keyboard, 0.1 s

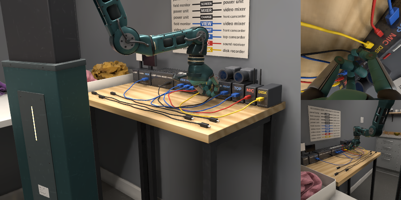R 216 326 1265, 42 82 38, 61 -57 55, 15, tips 0 29 104, 8 5 152, -8 5 152. Base. Camera 355, -1 26 97, 100 5 0

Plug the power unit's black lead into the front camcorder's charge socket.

> d1 r2 w1 thumb 0 1 1 middle -2 0 1
